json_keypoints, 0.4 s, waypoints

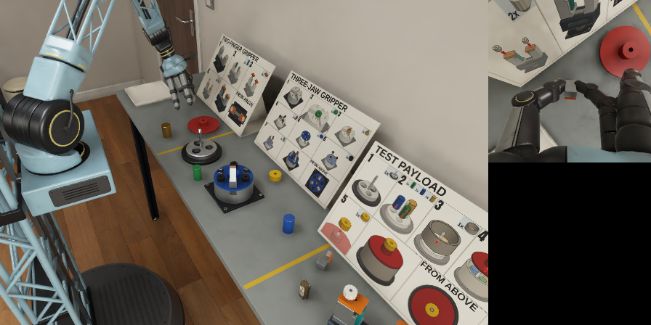R 587 463 76, 34 -24 -91, -59 -81 0, 11, tips 0 -17 175, 30 104 173, 0 17 177, -30 105 172. Camera 153 -910 784, 36 71 -61, 89 -45 0
{"arm": {"points": [546.1, 491.7, 185.3, 595.8, 475.2, 76.3, 577.7, 450.1, 76.2], "thumb": [0.0, -17.4, 174.7], "index": [30.3, 103.6, 173.1], "middle": [0.0, 16.9, 177.2], "ring": [-30.3, 105.5, 171.9]}}

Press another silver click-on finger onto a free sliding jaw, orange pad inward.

{"arm": {"points": [548.7, 484.2, 200.6, 593.3, 459.1, 91.6, 580.2, 443.9, 91.6], "thumb": [0.0, 10.3, 160.3], "index": [30.3, 109.1, 169.7], "middle": [0.0, -26.1, 151.2], "ring": [-30.3, 109.4, 169.0]}}
